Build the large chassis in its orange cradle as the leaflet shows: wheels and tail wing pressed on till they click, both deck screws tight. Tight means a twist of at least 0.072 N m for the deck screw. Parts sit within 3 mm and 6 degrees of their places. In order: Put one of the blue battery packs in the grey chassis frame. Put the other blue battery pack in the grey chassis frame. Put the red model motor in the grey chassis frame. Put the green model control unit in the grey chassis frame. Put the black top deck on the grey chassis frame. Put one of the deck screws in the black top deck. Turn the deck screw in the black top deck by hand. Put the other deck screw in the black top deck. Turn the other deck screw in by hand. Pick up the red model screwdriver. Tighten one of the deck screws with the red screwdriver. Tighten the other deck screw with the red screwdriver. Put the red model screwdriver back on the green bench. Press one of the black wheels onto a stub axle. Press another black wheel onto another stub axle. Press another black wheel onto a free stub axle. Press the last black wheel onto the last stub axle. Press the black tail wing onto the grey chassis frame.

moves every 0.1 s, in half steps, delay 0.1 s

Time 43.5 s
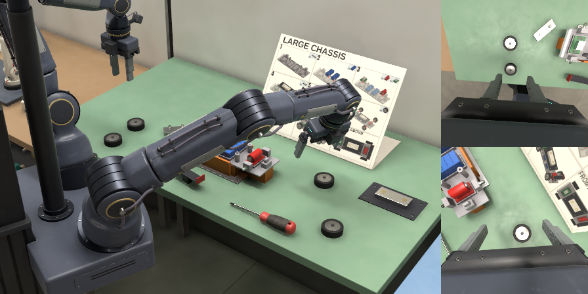C532 R563749634483591538592500540110e513679564 L422722693500600499579500439049e361637651

R616498442506574500500
R614498442506574498500
R614498442506574498500
R608506444506570498500
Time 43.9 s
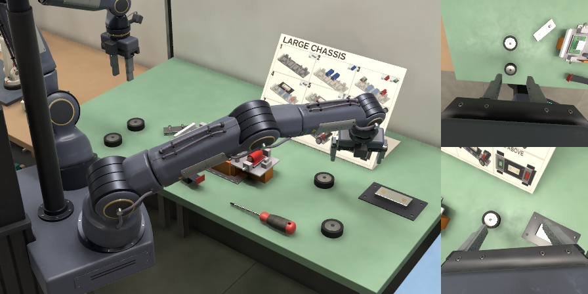C532 R589748622507589545599501484110e516683559 L422722693500600499579500439049e361637651

R602518448506566496500
R576538462504550496500
R548556476502534498500
R524560488500516498500
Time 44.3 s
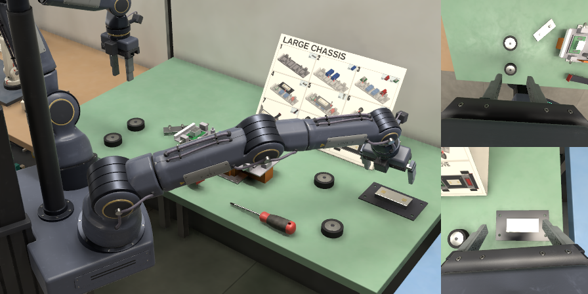C532 R608754613527587541583501444110e519693561 L422722693500600499579500439049e361637651

R506548496500506498500
R498526500
R498506500
hold
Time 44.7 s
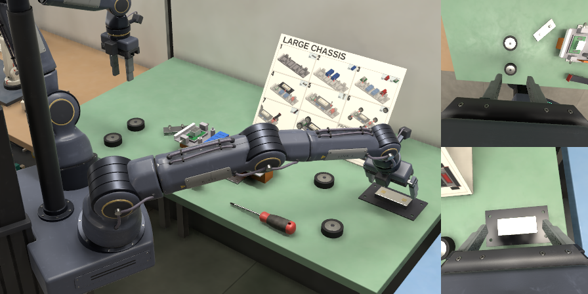C532 R611763612529587540580500440110e520699561 L422722693500600499579500439049e361637651

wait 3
R496498500
R494498502
hold
R498496500
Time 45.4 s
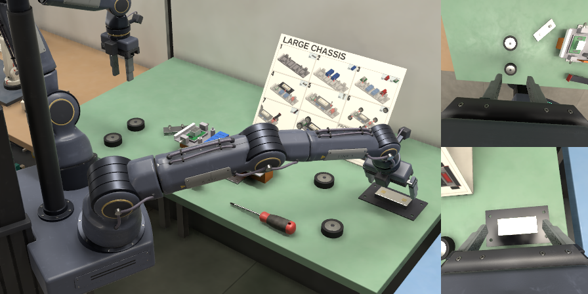C532 R610763612529587540580500440110e520699562 L422722693500600499579500439049e361637651

hold
hold
R504516496
R508534494
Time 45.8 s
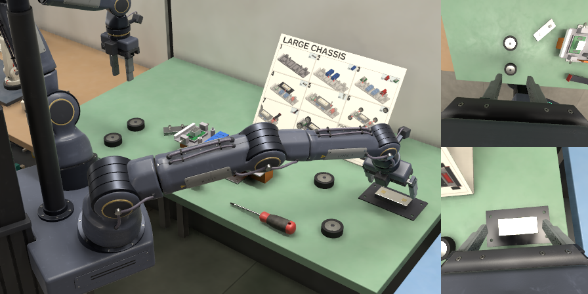C532 R611763612529587540580500440110e520699562 L422722693500600499579500439049e361637651

R506540496
R502528498
R498514498
hold
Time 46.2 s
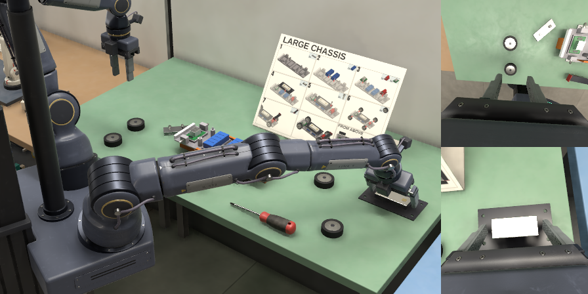C532 R612771612529587540580500440110e521706563 L422722693500600499579500439049e361637651

hold
R498498498500500500460
R498498500500500500460
R498498500500500500460
R496498500
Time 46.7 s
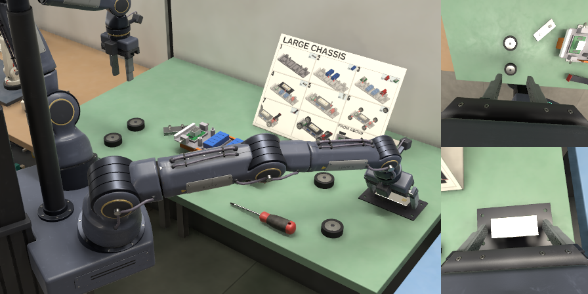C532 R612771612529587540580500440110e521707563 L422722693500600499579500439049e361637651

hold
R498498498500500500460
R498498498500500500490
R498498498500500500490
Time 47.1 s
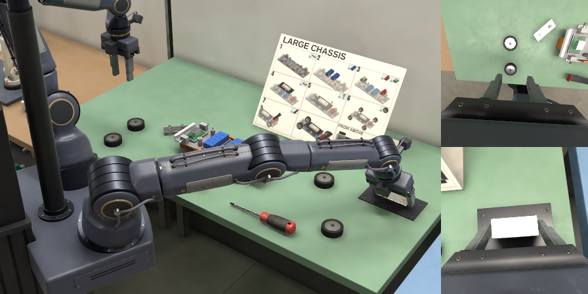C532 R612771612529587540580500440092e521707563 L422722693500600499579500439049e361637651

R496496498500500500490
R496480500
R496458500
R498440500
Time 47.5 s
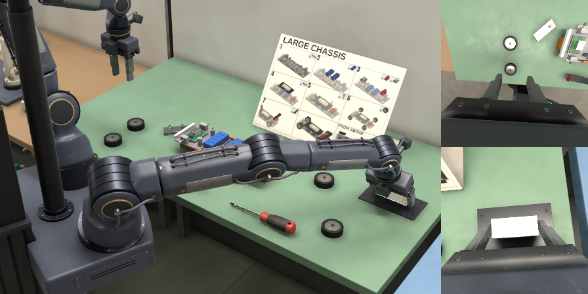C532 R612770612529587540580500440092e521706563 L422722693500600499579500439049e361637651

R496440498
R496458500
R496486500
hold
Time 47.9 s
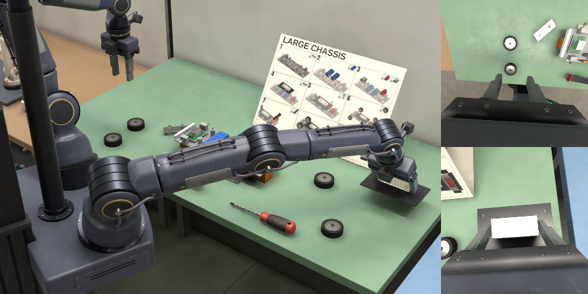C532 R612759612529587540580500440092e520701563 L422722693500600499579500439049e361637651

hold
hold
hold
R472494512500480498500
R444490526500460498500
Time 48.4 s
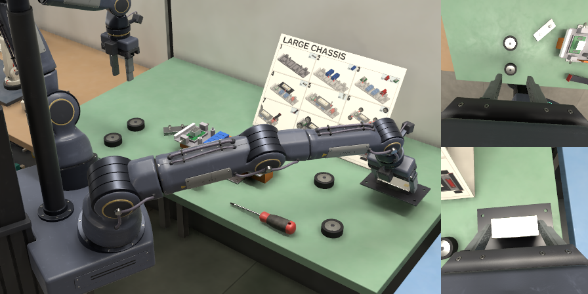C532 R612759612529587540580500440092e520701563 L422722693500600499579500439049e361637651

R420484536500444500500
R408484540500434502500
R394482546500422502500
R390482546500418500500
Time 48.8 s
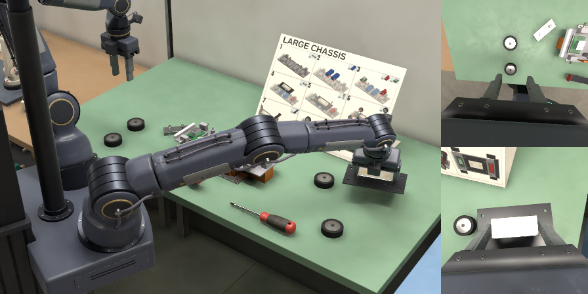C532 R597757619512587548597500476092e519692559 L422722693500600499579500439049e361637651

R388482546500416500500
R386482544500416502500
R382482544500416502500
R384484542500416502500
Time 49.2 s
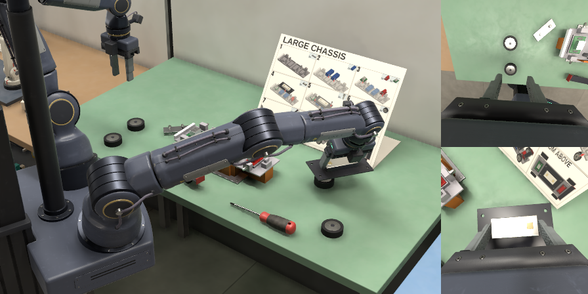C532 R573753628482587546593500536092e518688561 L422722693500600499579500439049e361637651

R384482542500414500500
R388482540500416500500
R390482540500418502500
R390482540500418502500
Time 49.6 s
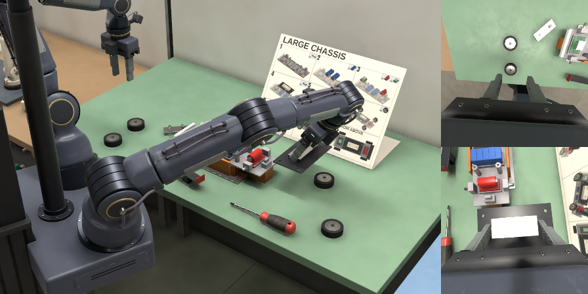C532 R549750637459587527554500584092e515687571 L422722693500600499579500439049e361637651

R394482540500416500500
R396480538500416500500
R400482538498418500500
R402484536500420500500
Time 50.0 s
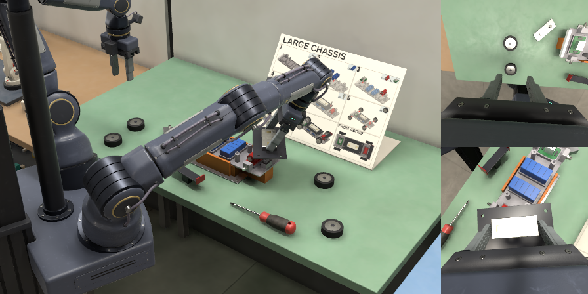C532 R526746646451587497493500600092e508686586 L422722693500600499579500439049e361637651

R402484536500420500500
R406486534500422500500
R424502530500434500500
R440518522500448502500
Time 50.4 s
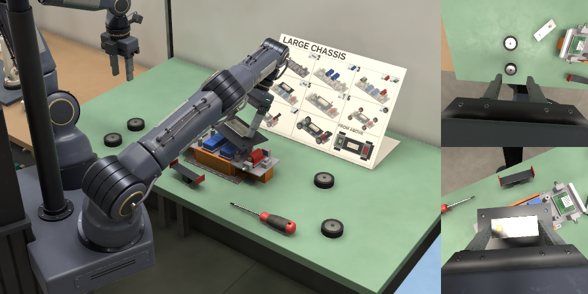C532 R505743654462587469438500579092e496685601 L422722693500600499579500439049e361637651

R466532512500470502500
R488536502500488500500
R498524498
hold
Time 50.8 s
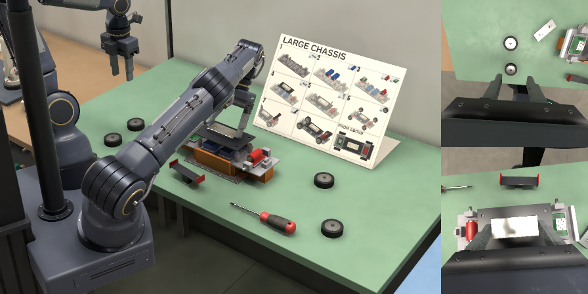C532 R497749657470587460420500560092e491688607 L422722693500600499579500439049e361637651

hold
hold
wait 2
R502498496
hold
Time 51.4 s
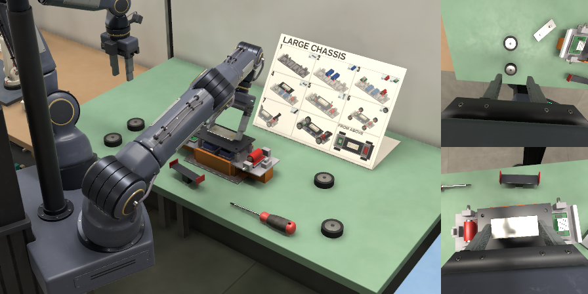C532 R497750657471587460420500560092e491688607 L422722693500600499579500439049e361637651

R500498496
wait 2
R500500496
R502502496
R502504496
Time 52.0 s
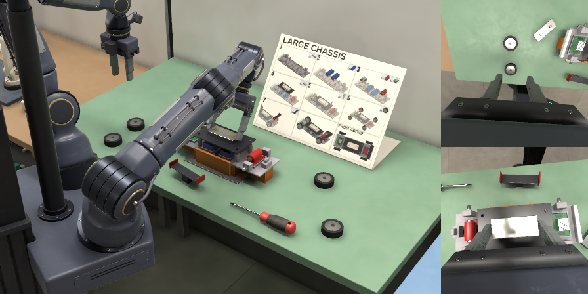C532 R498751657471587460420500560092e491688607 L422722693500600499579500439049e361637651

R500508496
R498510496
R500508496
hold
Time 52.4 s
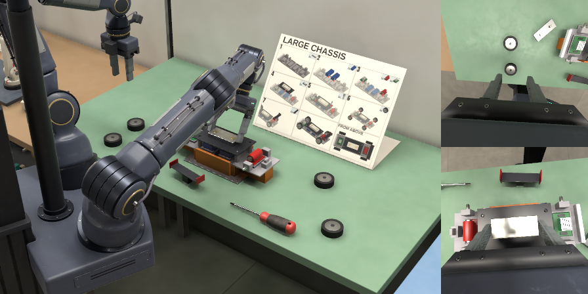C532 R498752657471587460420500560092e492689607 L422722693500600499579500439049e361637651

hold
hold
R498500498502500500515
hold
R498500498500500500500
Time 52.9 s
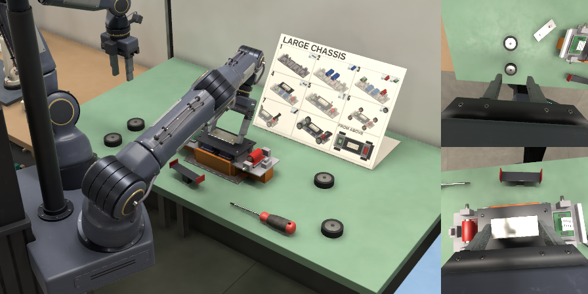C532 R498753657471587460420500560092e492689607 L422722693500600499579500439049e361637651

hold
hold
R500498496
hold
hold
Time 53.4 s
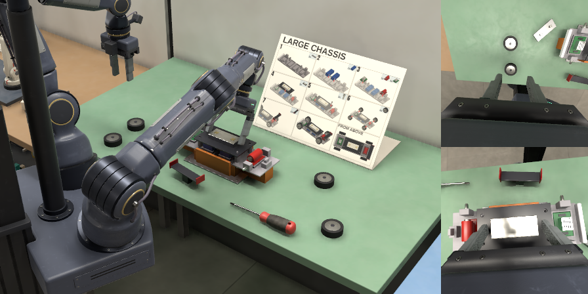C532 R498753657471587460420500560107e492689607 L422722693500600499579500439049e361637651

hold
R492474506502500498500
R484454518506500496460
R464464542514500490460
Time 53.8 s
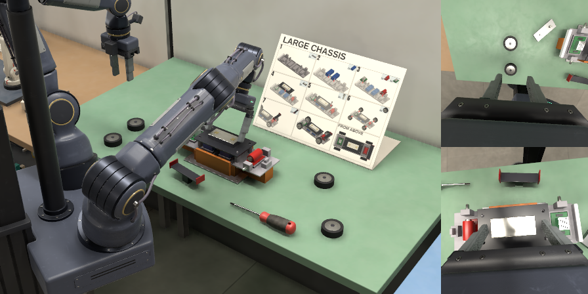C532 R497750658471588461420500560107e491688607 L422722693500600499579500439049e361637651

R444484564520502484460
R430496582524502482460
R424500590526502480460
R424500590526502480460
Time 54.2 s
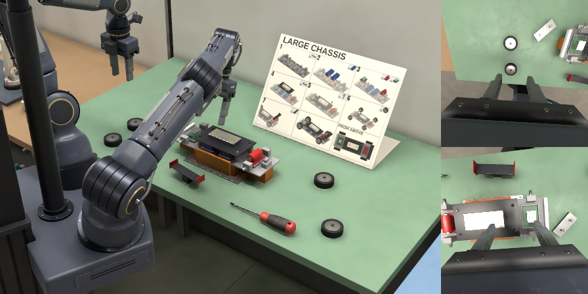C532 R485747673481595475421501561069e484683611 L422722693500600499579500439049e361637651

R424502590528502480460
R430512586526502482460
R438524578524502482470
R458544554518502486500
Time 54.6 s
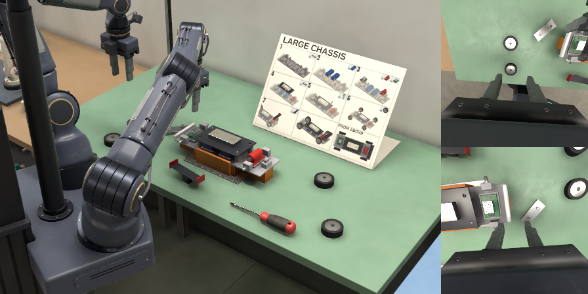C532 R469749692495600493421500562033e471683618 L422722693500600499579500439049e361637651

R474558532512502492500
R490556512
R498544502
R500524498
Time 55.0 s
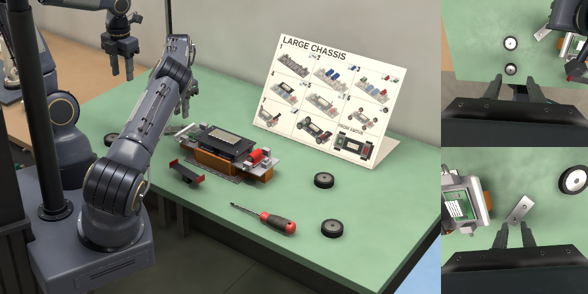C532 R464761699500600500422500563024e465689622 L422722693500600499579500439049e362637651

hold
R500498498
hold
R502502498
R502524498
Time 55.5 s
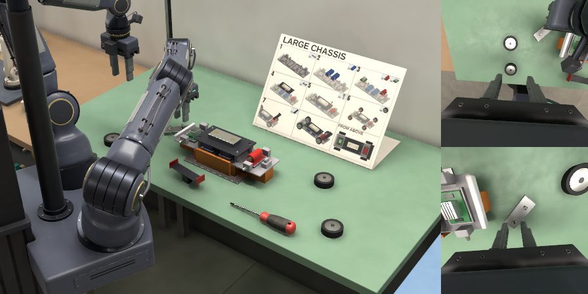C532 R464762699500600500422500563024e465689623 L422722693500600499579500439049e362637651

R502542496
R502534496
hold
hold
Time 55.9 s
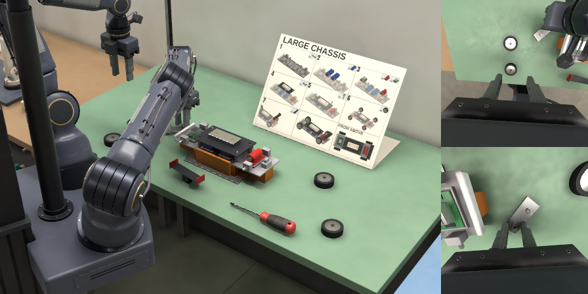C532 R465769699500600500422500563024e466692623 L422722693500600499579500439049e362637651

R498498496502500500476
hold
R500498498500500500500
hold
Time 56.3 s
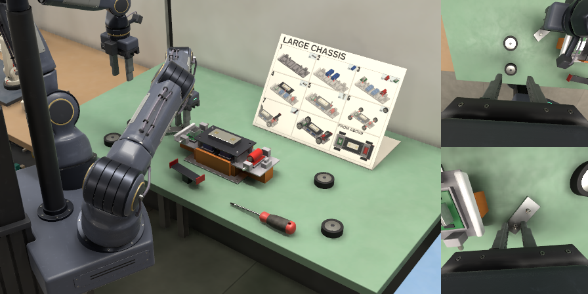C532 R464769699500600501422500563024e466691623 L422722693500600499579500439049e361637651

hold
hold
hold
hold
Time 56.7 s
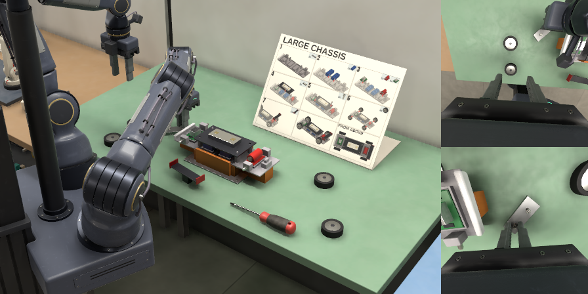C532 R465769699500600500422500563008e466692623 L422722693500600499579500439049e362637651

hold
hold
R500470496
R500442492
R506424476500496498500
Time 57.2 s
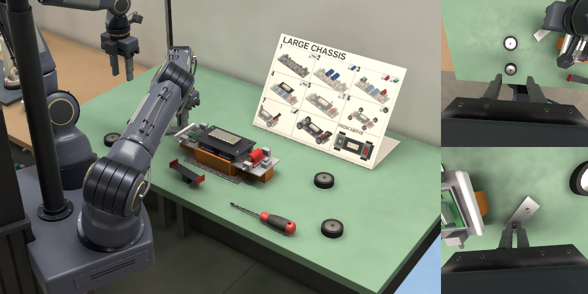C532 R465767699500600500422500563008e466691623 L422722693500600499579500439049e362637651

R516422454498494498500
R530438426498490498500e550426440
R538458402498488498500
R542472392498486498500
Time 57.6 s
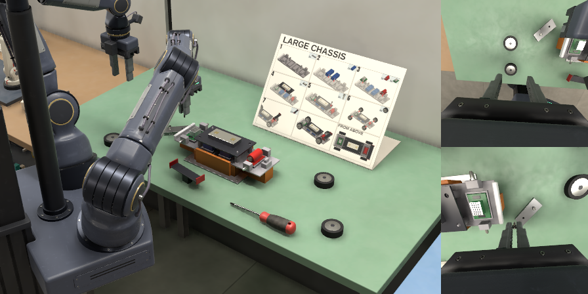C532 R469751688502600500419501558008e476672609 L422722693500600499579500439049e362637651

R540480396496486498500
R536484408496488498500
R530490422498490498500
R520506446498494498500
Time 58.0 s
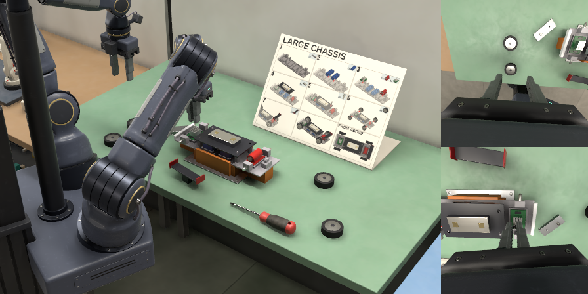C532 R477747669504600499414504551008e482663597 L422722693500600499579500439049e362637651

R512522468
R504518486
R500506494500498500500
hold
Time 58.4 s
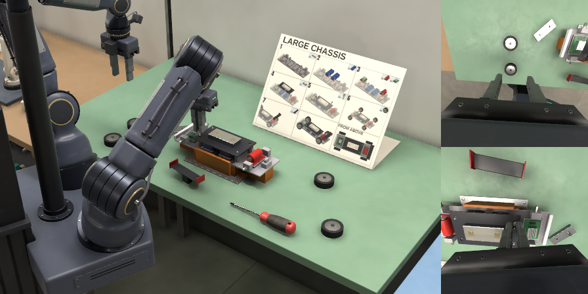C532 R480750661504600498413505549008e485661591 L422722693500600499579500439049e362637651

hold
R500500500
R502504500
R502506498500500498500
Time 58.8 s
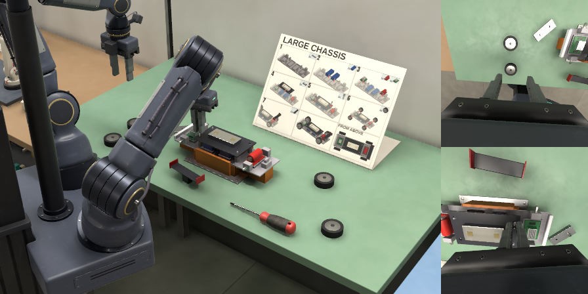C532 R480751661505600498412505548008e485661591 L422722693500600499579500439049e362637651

R500508498
R498506498
R500506498
R500504496
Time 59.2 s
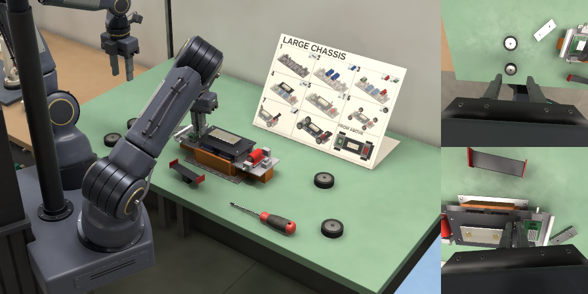C532 R480752662505600498412506548008e485661592 L422722693500600499579500439049e362637651

R500504496
hold
R500500498
hold
hold
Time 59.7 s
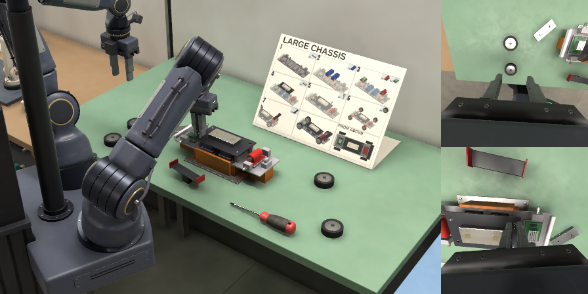C532 R480753662505600498412506548008e485662592 L422722693500600499579500439049e362637651

R500502498502500502500
R500506496502500506500
R498506496504500508500
R498506496504502506500
hold
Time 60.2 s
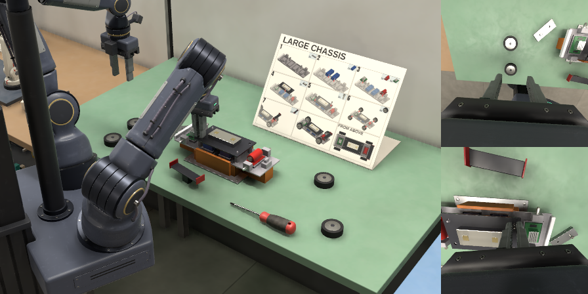C532 R480754661502600499412502548008e487663592 L422722693500600499579500439049e362637651

hold
hold
R500498496500544500500
R500500496500590500500
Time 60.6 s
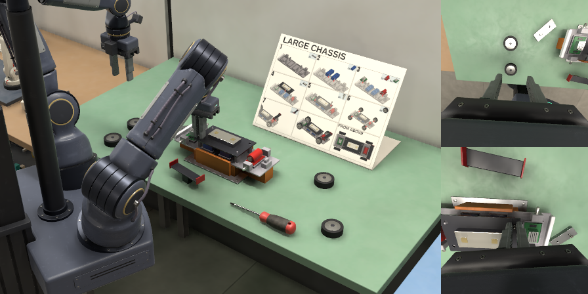C532 R480755661500600500414500552008e487662591 L422722693500600499579500439049e362637651

R500500498500608500500
R500498498500610500500
R500500498500608500500
R500500498500612500500
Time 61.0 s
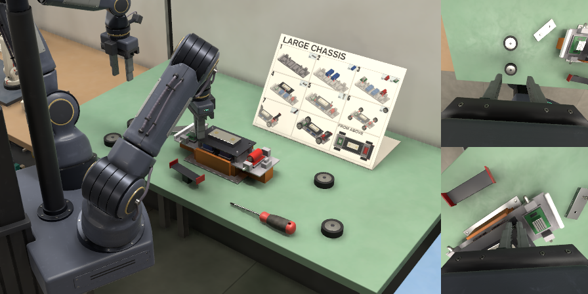C532 R480755661500600500468500595008e482659593 L422722693500600499579500439049e362637651

R500498498500610498500
R500498498500610498500
R500498498500610500500
R500498498500610500500
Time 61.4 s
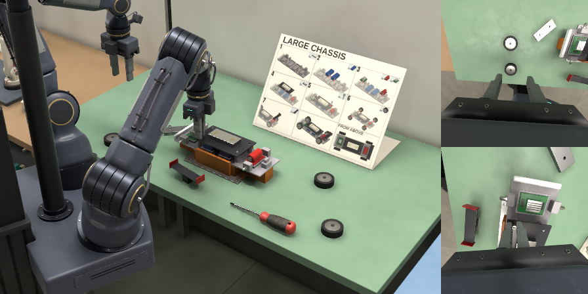C532 R480755662501600500548500588008e475656594 L422722693500600499579500439049e362637651

R500498498500612500500
R500498498500608500500e458490514
R500498498500608498500
R500498498500610498500
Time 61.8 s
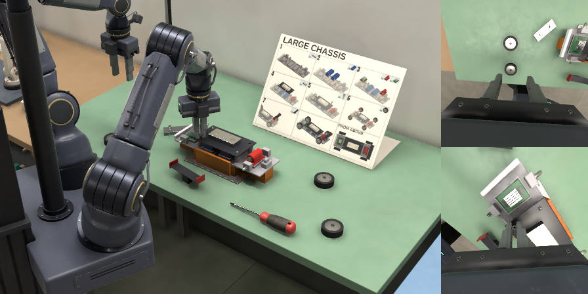C532 R480755662500600499597500524008e467654597 L422722693500600499579500439049e362637651

R500498496500610500500
R500498496500612500500
R500498496500610500500
R502498496500610498500
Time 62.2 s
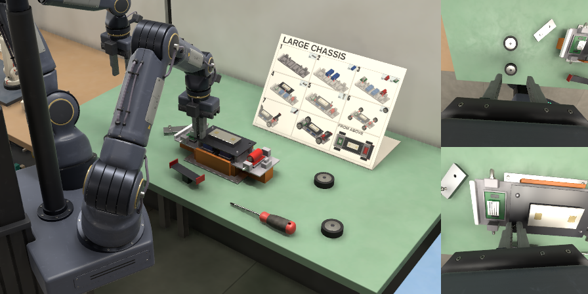C532 R480755663499600499584500445008e459653600 L422722693500600499579500439049e362637651

R502498496500612498500
R502498496500610500500
R502498496500612500500
R500498496500612498500
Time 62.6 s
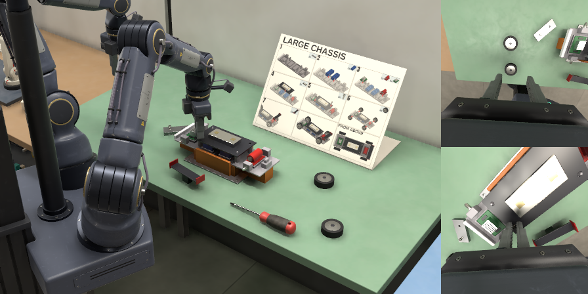C532 R480755663499600500517500402008e452653603 L422722693500600499579500439049e362637651

R500498496498612498500
R500498496498608500500
R500498496500610500500e456516518
R500498496500612498500
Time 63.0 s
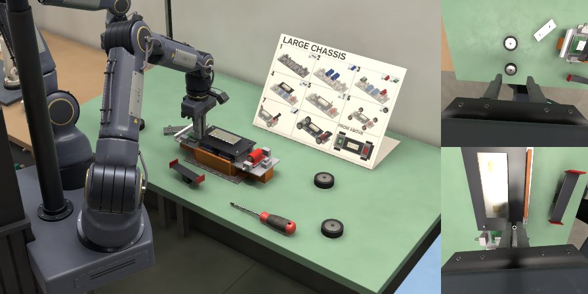C532 R480755662499600500439499421008e443655606 L422722693500600499579500439049e362637651

R500498496500610498500
R500498496500610500500
R500498496500608500500
R500498496498604500515
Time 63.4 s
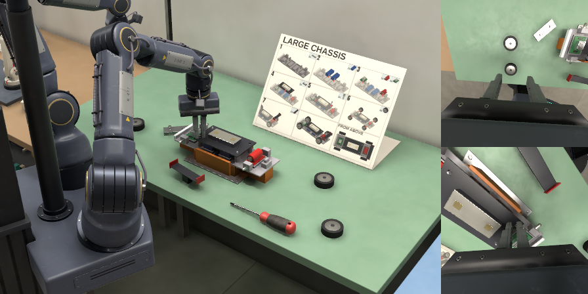C532 R480755662499600501400500491008e435659609 L422722693500600499579500439049e362637651

R500496496498566500506
R500496496500524498500
hold
hold
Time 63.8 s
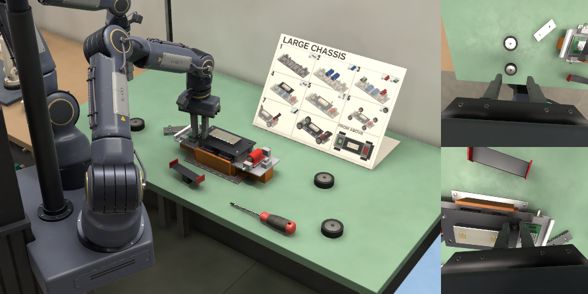C532 R480755661500600501408500540014e430662611 L422722693500600499579500439049e362637651

hold
hold
hold
R500498498500454500500
R500498498500410500500
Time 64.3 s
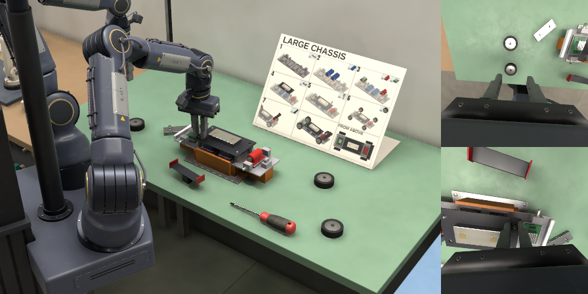C532 R480755661500600501407500536014e430662611 L422722693500600499579500439049e362637651

R500498498500394500500e530482486
R498498496500392500500
R498498498500392500500
R500498496500396500500
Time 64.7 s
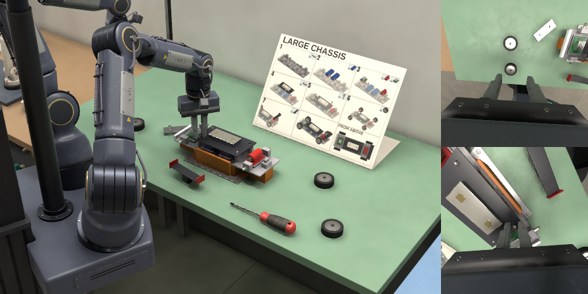C532 R481755662500600500409500459014e437658608 L422722693500600499579500439049e362637651

R500498498500394502500
R500498498500392502500
R500498498500394500500
R500498498500392500500
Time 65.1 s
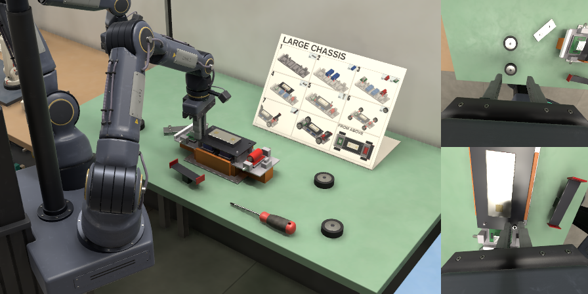C532 R481755662499600500465499406014e445655605 L422722693500600499579500439049e362637651

R500500496500392500500e532494488
R500498498502394500500
R498498498500394500500
R500498496500392500500
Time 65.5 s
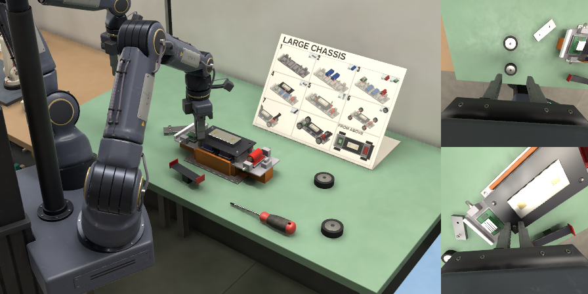C532 R480755663500600500544500410014e453653602 L422722693500600499579500439049e362637651

R500498496500396500500
R500500496500392500500
R500500498500394500500
R500498498500392500500
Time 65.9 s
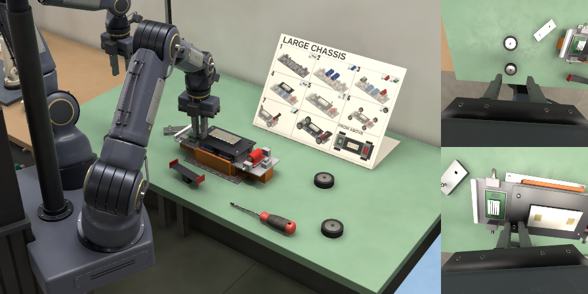C532 R480755662500600499598500479014e463653598 L422722693500600499579500439049e362637651

R498498498500394500500
R498498498500394500500
R498498496500392500500
R500498496500396500500e528508492
